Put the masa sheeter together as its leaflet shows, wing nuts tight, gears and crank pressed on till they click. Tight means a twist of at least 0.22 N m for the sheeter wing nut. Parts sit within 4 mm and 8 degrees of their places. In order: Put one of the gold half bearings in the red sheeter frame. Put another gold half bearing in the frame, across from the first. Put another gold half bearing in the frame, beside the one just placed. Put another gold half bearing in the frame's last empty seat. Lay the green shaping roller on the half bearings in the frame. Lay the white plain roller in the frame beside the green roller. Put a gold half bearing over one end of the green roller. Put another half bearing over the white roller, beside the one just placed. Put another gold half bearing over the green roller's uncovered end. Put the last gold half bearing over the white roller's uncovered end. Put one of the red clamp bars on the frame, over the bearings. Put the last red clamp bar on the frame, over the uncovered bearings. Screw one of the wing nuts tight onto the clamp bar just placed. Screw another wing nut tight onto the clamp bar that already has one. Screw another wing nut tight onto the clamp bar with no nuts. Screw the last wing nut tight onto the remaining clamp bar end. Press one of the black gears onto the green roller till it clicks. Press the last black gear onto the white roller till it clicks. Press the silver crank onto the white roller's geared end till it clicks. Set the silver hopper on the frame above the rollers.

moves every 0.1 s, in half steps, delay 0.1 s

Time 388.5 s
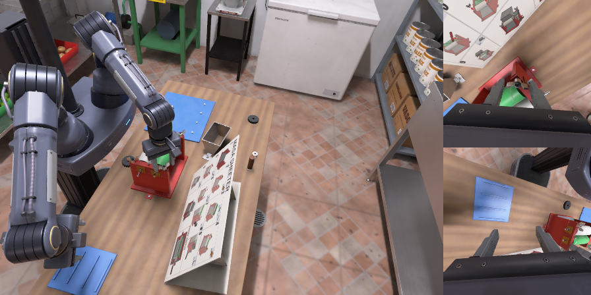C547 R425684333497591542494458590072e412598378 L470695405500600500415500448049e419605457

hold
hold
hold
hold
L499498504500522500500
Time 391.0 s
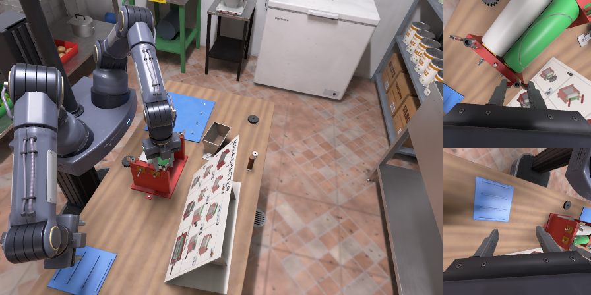C547 R425684333497591542494458590072e412598379 L470695405500600500597500525039e447603473

L499498506502600500500
L499498506502598500500
L499498506500600500500
L499498506500598500500
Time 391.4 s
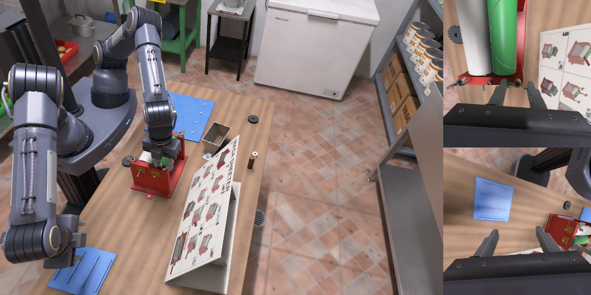C547 R425684333497591542494458590072e412598379 L470695404500600500588500453039e452606476

L499498506500598500500
L499498506500598500500
L499498506500598500500
L499498506500596500500
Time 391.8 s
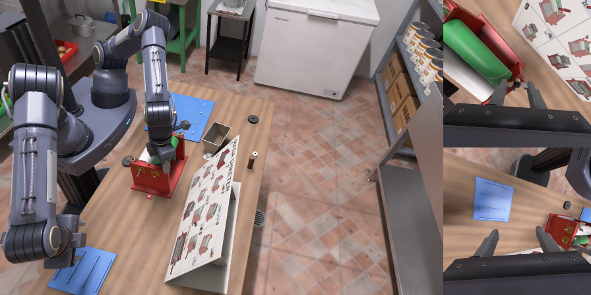C547 R425684333497591542494458590072e412598379 L469695405500600500534500406039e457609478

L499498506500600500500
L499498504500600500500
L499498504500598500500
L499500504500598500500
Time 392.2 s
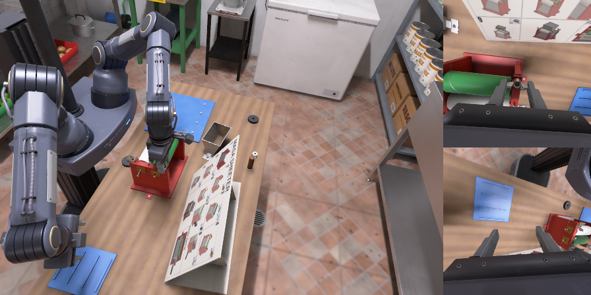C547 R425684333497591542494458590072e412598379 L469695405500600500461500408039e462612479

L499500504500596500500
L499500504500578500500
L499498504500558500500
L499498504500530500500
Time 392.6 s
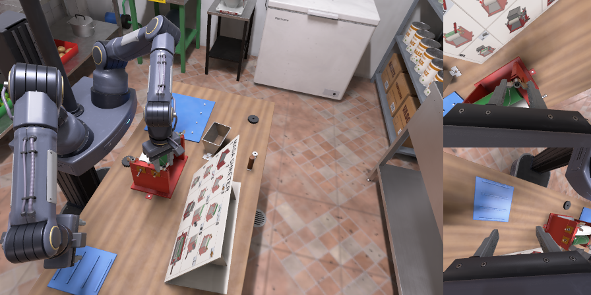C547 R425684333497591542494458590072e412598378 L469695405500600500417500445039e465615480

hold
hold
L499498504500498500514
L499498504500498500510
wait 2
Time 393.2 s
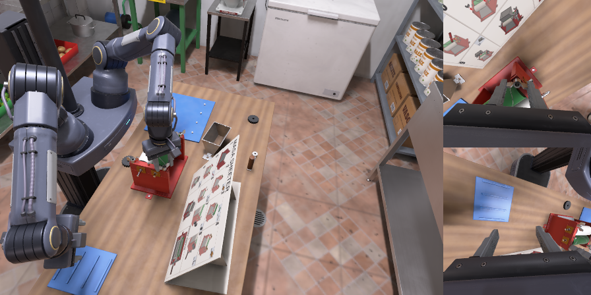C547 R425684333497591542494458590072e412598378 L469695405500600500414500449039e465615481

hold
hold
L498500501500496500500
L498500501500478500500
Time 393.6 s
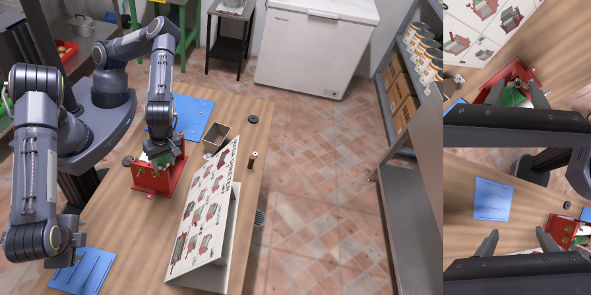C547 R425684333497591542494458590072e412598378 L470695405500600500415500448049e465615481

L498498501500456500500
L500496502500428500500
L500498502500406498500
L499498504500396498500
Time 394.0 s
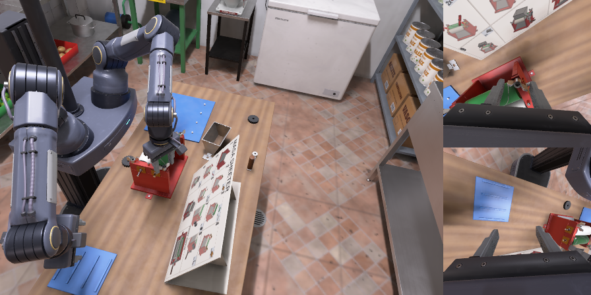C547 R425684333497591542494458590072e412598378 L470695405500600500442500418049e462613479

L498498501498394500500
L500498502498396500500
L497498503500394500500
L497498503500396500500
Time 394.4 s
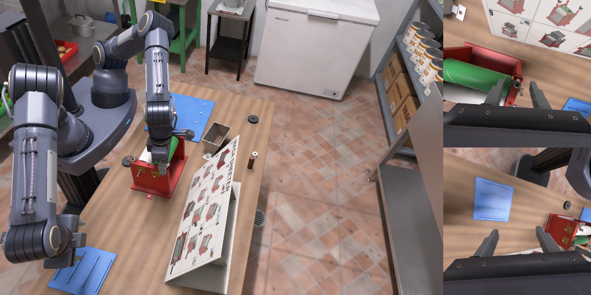C547 R425684333497591542494458590072e412598378 L470695405500600500518500402049e457609478

L500498502500398500500
L500498502500398500500
L499498504500394500500
L499498504500394500500
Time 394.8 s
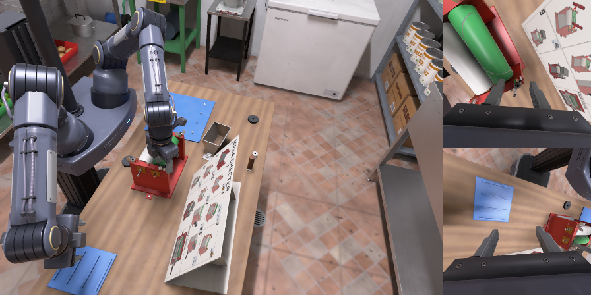C547 R425684333497591542494458590072e412598378 L470695405500600500581500442049e452605475

L500500502500394500500
L500500502500394500500
L498498501500394500500
L498498501500394500500
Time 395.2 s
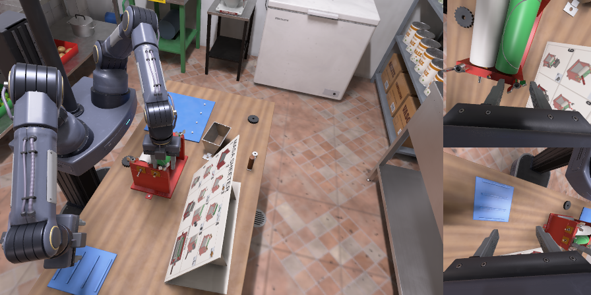C547 R425684333497591542494458590072e412598378 L470695405500600500598500517049e446603472

L500498502500396500500
L499498504500396500500
L499498504500394500500
L497498503500398500500
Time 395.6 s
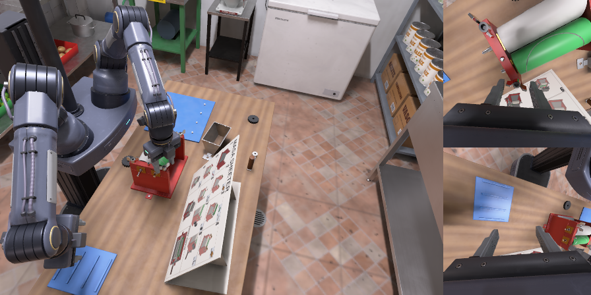C547 R425684333497591542494458590072e412598378 L470695405500600500557500582049e440602469

L498498501500398500500
L498498501500394498500
L500500502500394498500
L500500502500394500500
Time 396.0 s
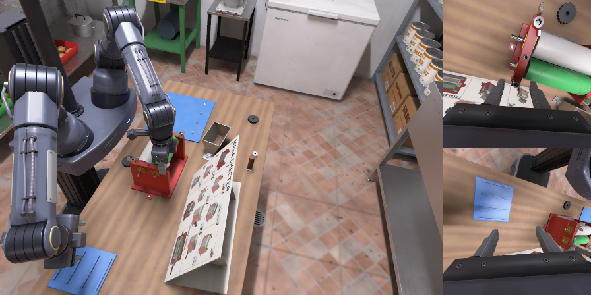C547 R425684333497591542494458590072e412598378 L470695405500600501484499599049e434601465

L500498502498394500500
L497498503498394500500
L497498503500394500500
L499498504500396500500
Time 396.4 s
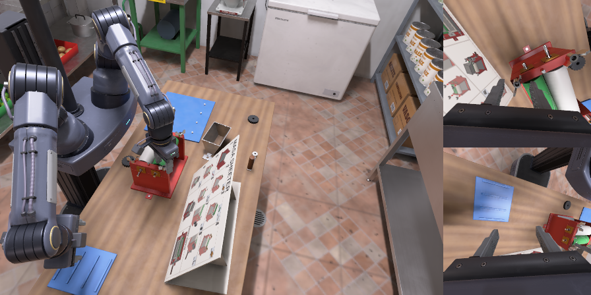C547 R425684333497591542494458590072e412598379 L469695405500600500418500558049e427602462

L500498502500394500500
L500500502500394500500
L500498502500400500500
L498498501500416498500
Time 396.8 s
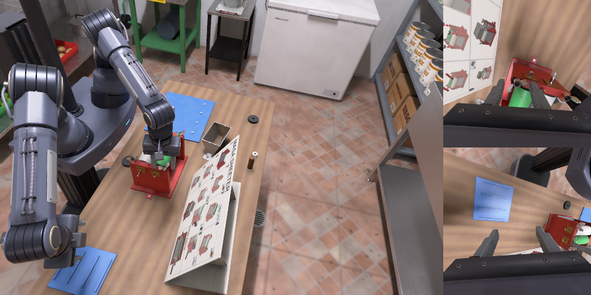C547 R425684333497591542494458590072e412598378 L470695405500600500401500483049e422604458

L499498504500440498500
L497498503500468500500
L499498504
hold
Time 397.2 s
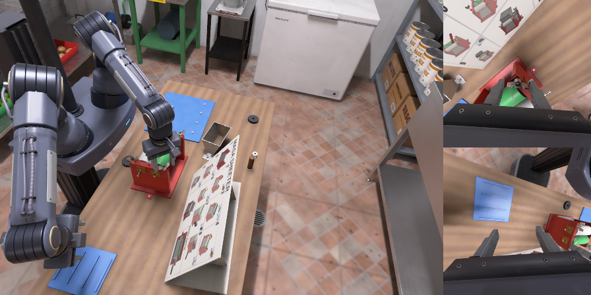C547 R425684333497591542494458590072e412598378 L469695405500600500415500448049e419605457

L500498502500502500479
hold
hold
hold
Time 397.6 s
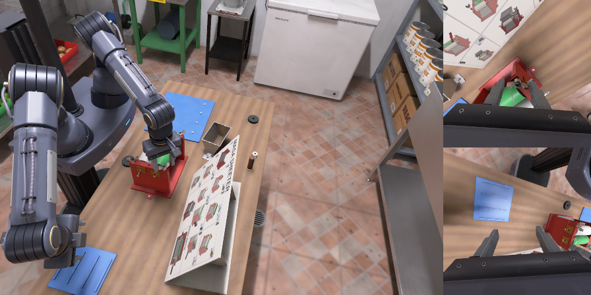C547 R425684333497591542494458590072e412598378 L470695405500600500414500449048e419605457

hold
hold
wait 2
L499500504498526500500
L499500504498556500500
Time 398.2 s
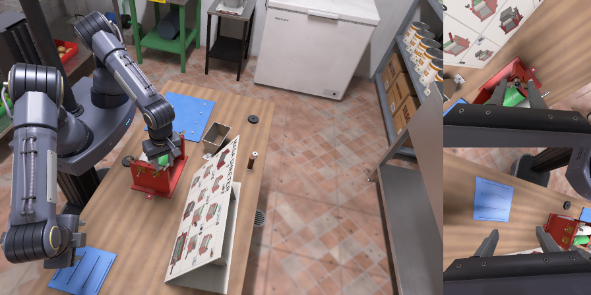C547 R425684333497591542494458590072e412598379 L470695405500600500413500450039e420605457

L499500504500576500500
L499500504500586500500
L499500504500590500500
L499500504500590500500
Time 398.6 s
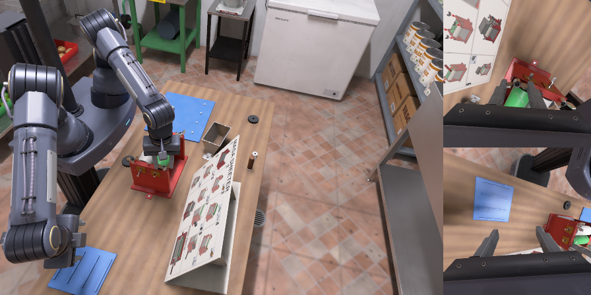C547 R425684333497591542494458590072e412598378 L470695405500600500400500507039e425603460

L499500504500590500500
L499500504500590500500
L499500504500592500500
L499500504500590500500
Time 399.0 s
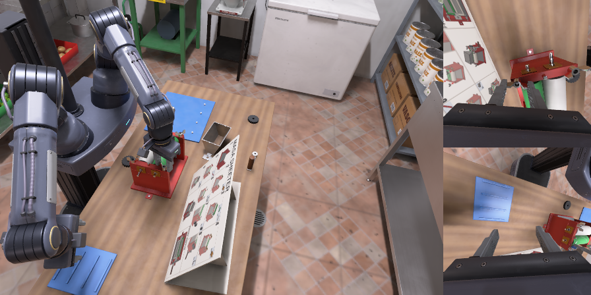C547 R425684333497591542494458590072e412598378 L470695405500600500426500567039e430602464

L499500504500592500500
L497500503500590500500
L497500503500592500500
L497500503500592500500
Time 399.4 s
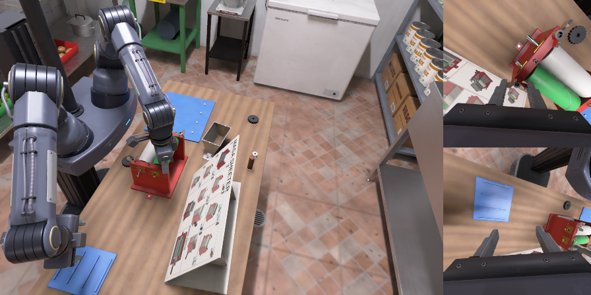C547 R425684333497591542494458590072e412598379 L470695405500600500485500599039e436601467

L497500503500590500500
L499500506500590500500
L499500506500590500500
L499500506502590500500
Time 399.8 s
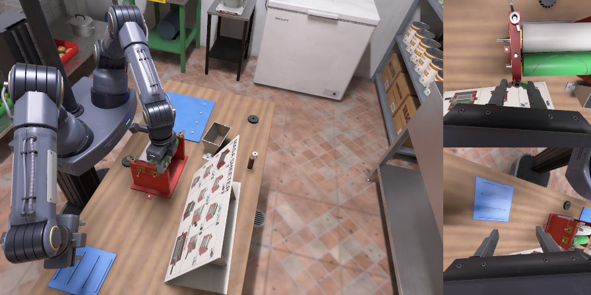C547 R425684333497591542494458590072e412598379 L470695405500600500551500586039e441602470

L499500506502590500500
L499500506502590500500
L499500506502590500500
L499500506502590500500
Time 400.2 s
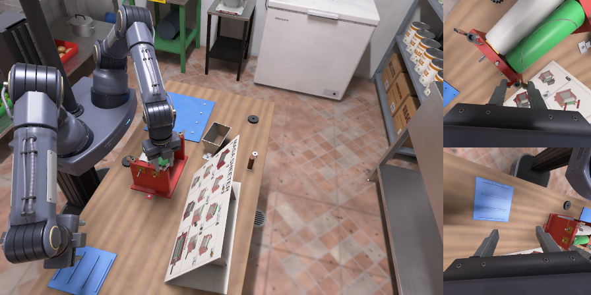C547 R425684333497591542494458590072e412598379 L470695405500600500594500535039e447603473

L499500506502592500500
L499500506502590500500
L499500506502588500500
L499500506502582500500
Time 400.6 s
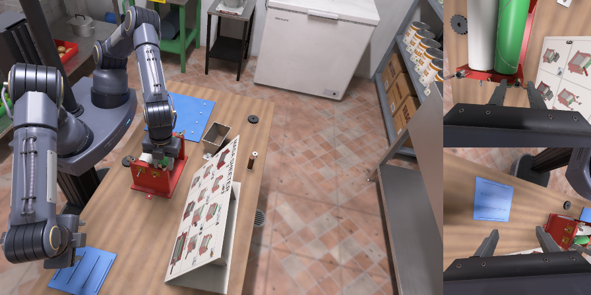C547 R425684333497591542494458590072e412598379 L470695405500600500595500468039e452605475

L499500506502578500500
L499500506502574500500
L499500504500572500500
L499500504500568500500
